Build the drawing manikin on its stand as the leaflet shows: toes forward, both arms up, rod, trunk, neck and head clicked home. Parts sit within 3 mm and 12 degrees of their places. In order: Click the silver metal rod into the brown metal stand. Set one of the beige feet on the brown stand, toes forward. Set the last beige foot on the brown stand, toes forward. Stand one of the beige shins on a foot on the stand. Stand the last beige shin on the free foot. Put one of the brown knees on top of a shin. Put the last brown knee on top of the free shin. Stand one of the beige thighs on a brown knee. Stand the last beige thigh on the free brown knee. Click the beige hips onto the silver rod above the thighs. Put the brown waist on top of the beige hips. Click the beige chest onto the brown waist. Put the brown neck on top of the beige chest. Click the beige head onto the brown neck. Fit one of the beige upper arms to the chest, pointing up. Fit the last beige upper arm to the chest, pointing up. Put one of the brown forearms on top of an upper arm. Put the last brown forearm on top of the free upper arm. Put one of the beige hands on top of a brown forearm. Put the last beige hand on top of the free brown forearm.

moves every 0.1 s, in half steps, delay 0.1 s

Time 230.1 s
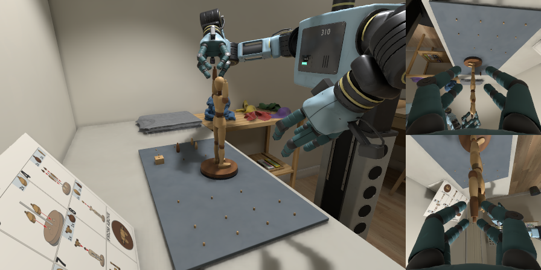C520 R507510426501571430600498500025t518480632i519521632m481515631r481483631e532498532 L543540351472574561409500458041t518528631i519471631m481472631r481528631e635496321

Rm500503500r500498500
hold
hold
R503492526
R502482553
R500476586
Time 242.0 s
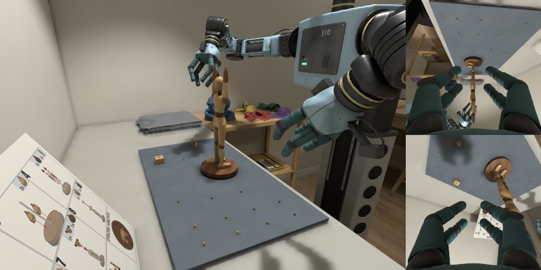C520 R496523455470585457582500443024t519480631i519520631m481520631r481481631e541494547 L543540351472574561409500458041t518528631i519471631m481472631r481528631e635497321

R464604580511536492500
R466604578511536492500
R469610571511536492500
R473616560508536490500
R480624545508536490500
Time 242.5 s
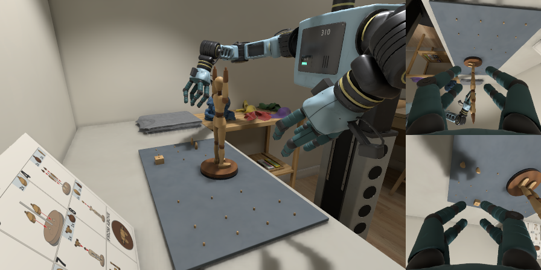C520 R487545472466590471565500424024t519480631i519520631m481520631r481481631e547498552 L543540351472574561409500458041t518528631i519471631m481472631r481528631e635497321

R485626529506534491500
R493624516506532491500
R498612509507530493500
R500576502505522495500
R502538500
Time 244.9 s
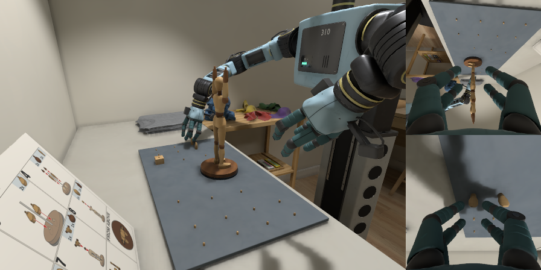C520 R482583478468594488535500406029t519477631i519523631m481523631r481477631e543511544 L543540351472574561409500458041t518528631i519471631m481472631r481528631e635496321

hold
hold
hold
Rt500510500i500494500m500490500r500511500
hold
Rt500506500i500494500m500495500r500505500
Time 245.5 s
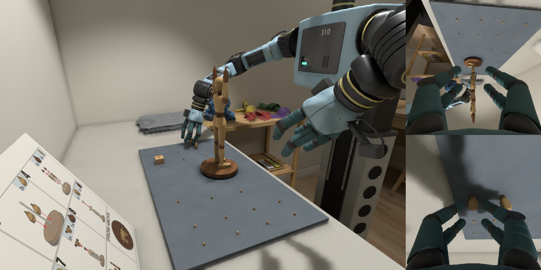C520 R482585478468594488535500406026t519479631i519522631m481521631r481479631e543511543 L543540351472574561409500458041t518528631i519471631m481472631r481528631e635496321

Rt500503500i500494500m500496500r500504500
Ri500498499m500499499r500501499
Rt500504498i500495498m500495498r500505498
hold
Rt500504498i500495498m500496499r500504499
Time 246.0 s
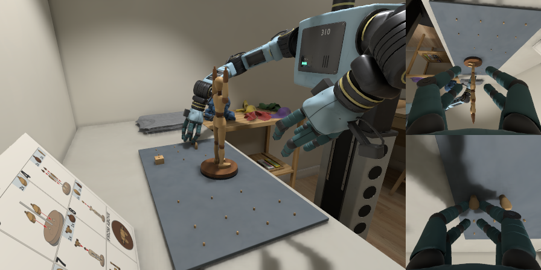C520 R482585478468594488535500406014t519486631i519517631m481513630r481487630e543511543 L543540351472574561409500458041t518528631i519471631m481472631r481528631e635496321

Rt500504499
hold
hold
hold
R502482502
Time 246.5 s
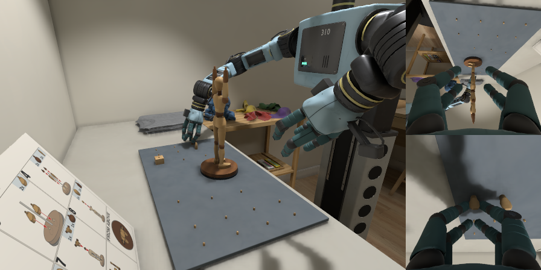C520 R482585478468594488535500406013t519487631i519517631m481509629r481491629e543511543 L543540351472574561409500458041t518528631i519471631m481472631r481528631e635496321

R502464500
R502432500
R502408500
R505386493
R508376486e491458506
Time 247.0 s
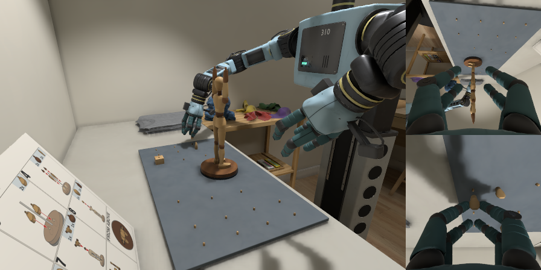C520 R482575477468594488535500406013t519487631i519517631m481509629r481491629e543508545 L543540351472574561409500458041t518528631i519471631m481472631r481528631e635496321

R513374473e486458499
R520376464
R524378455
R525380448
R526380444500502500500
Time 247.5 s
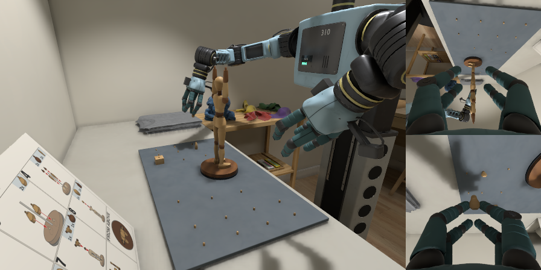C520 R484549472467594488535500406013t519487631i519517631m481509629r481491629e540500545 L543540351472574561409500458041t518528631i519471631m481472631r481528631e635497321

R528382442
R528382444
R528384442
R531388437e466448437 Le496500499
R534394431
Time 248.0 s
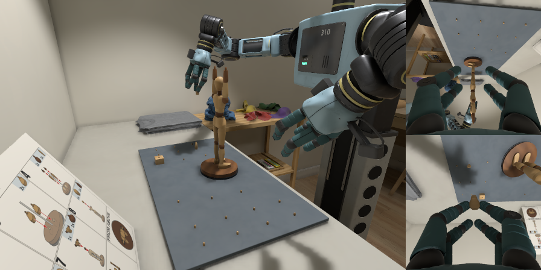C520 R489524460467594489534500406013t519487631i519517631m481509629r481491629e533492535 L543540351472574561409500458041t518528631i519471631m481472631r481528631e635497321

R538404422
R542416411
R547428402e480442406
R548440397e488438407
R546450408e496442415
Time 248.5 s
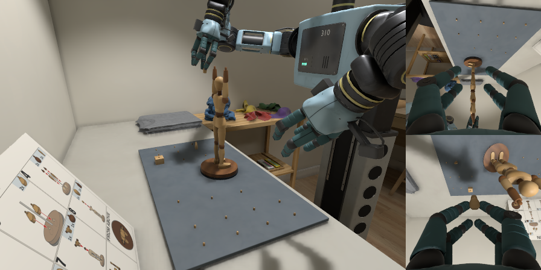C520 R497504442468594489534501406013t519488631i519517631m481509629r481491629e527481518 L543540351472574561409500458041t518528631i519471631m481472631r481528631e635497321

R538462424498500500500e503450430
R526474452e504468458
Re504480479
hold
hold
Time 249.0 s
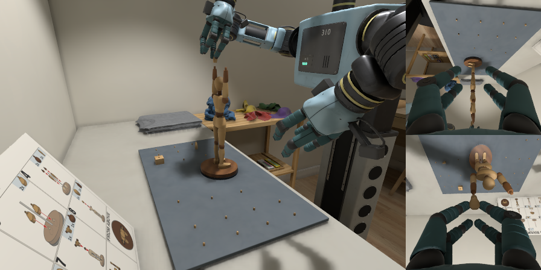C520 R504496426468594489534500406013t519488631i519517631m481509629r481491629e527471505 L543540350472574561409500458041t518528631i519471631m481472631r481528631e635496321

hold
hold
hold
R503500504
R503500506
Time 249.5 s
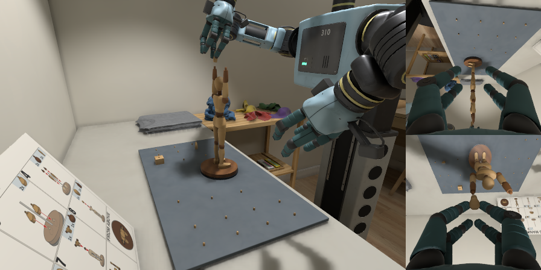C520 R504496426468594488534500406013t519488631i519517631m481509629r481491629e527471505 L543540350472574561409500458041t518528631i519471631m481472631r481528631e635497321

hold
hold
hold
R501504506497502494500
R500508508494504491500
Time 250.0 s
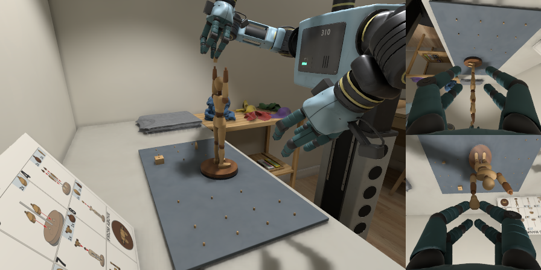C520 R504497427468594488534500406013t519488631i519517631m481509629r481491629e527471505 L543540350472574561409500458041t518528631i519471631m481472631r481528631e635497321

R498514509496504491500
R499516506
R501518504500502498500
R503516504
hold
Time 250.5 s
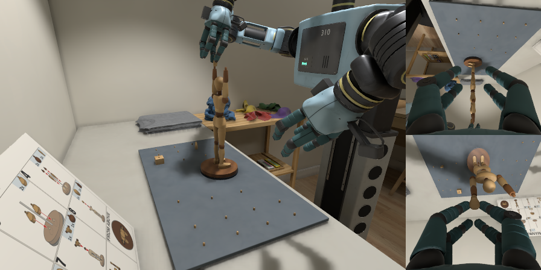C520 R504500427472595487532496405010t519489630i519515630m481509629r481491629e526473507 L543540351472574561409500458041t518528631i519471631m481472631r481528631e635496321

Ri500497499
Rt500497501i500500501m500503502r500496502
Ri500500502
hold
hold
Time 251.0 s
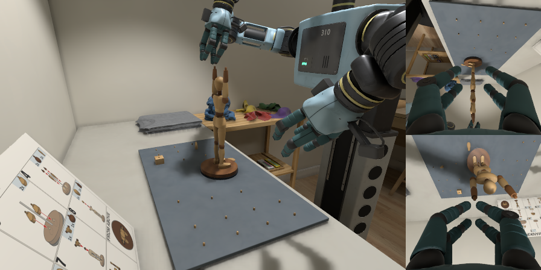C520 R504501428472595487532496405008t519488631i519512631m481511631r481489631e526474507 L543540351472574561409500458041t518528631i519471631m481472631r481528631e635497321

hold
hold
hold
hold
hold
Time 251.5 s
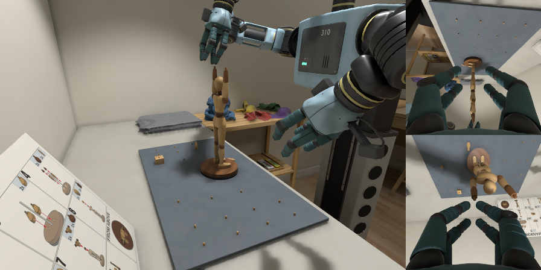C520 R504501428472595487532496405008t519488631i519512631m481512631r481488631e526474507 L543540351472574561409500458041t518528631i519471631m481472631r481528631e635497321

hold
R487494517498500502500
R472492534499498506500
R463512564498498509500
R465540586498498511500
R471570595496498511500
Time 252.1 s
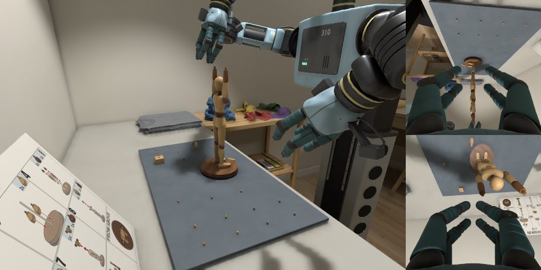C520 R500500432469594486532497405008t519488631i519512631m481512631r481488631e526474512 L543540350472574561409500458041t518528631i519471631m481472631r481528631e635496321

R476588590496498513500
R482602577498498513500
R486610564498498513500
R490616555498498511500
R491620551498498511500
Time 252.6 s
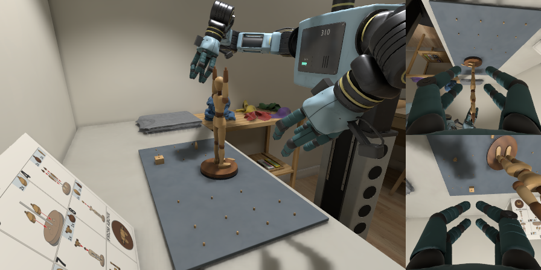C520 R494519450461591483534498406008t519488631i519512631m481512631r481488631e531486532 L543540351472574561409500458041t518528631i519471631m481472631r481528631e635497321

R491620551498498511500
R491620549498498513500
R493622548496498513500e536540542
R494622544496498513500
R495624540496498513500
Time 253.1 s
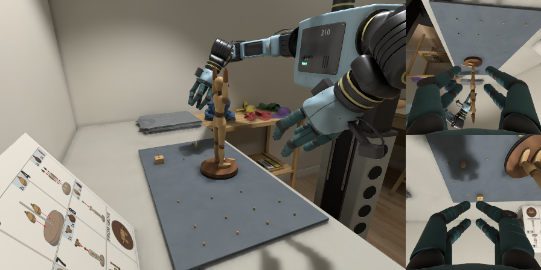C520 R491545460454587481536499407008t519488631i519512631m481512631r481488631e539497543 L543540351472574561409500458041t518528631i519471631m481472631r481528631e635497321

R496624533496498511500
R499620525496498511500
R501610516496498511500
R502574510e507528497
R503538504e501512496
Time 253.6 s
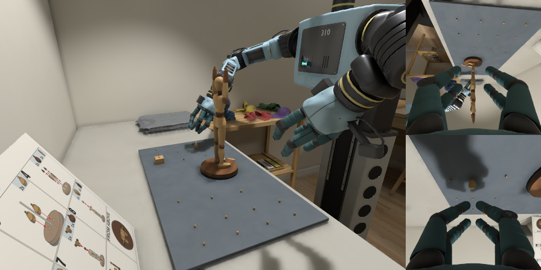C520 R490571466447582478537499407008t519488631i519512631m481512631r481488631e544506548 L543540351472574561409500458041t518528631i519471631m481472631r481528631e635497321

R502510502
hold
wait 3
R500498500
R498498500
hold
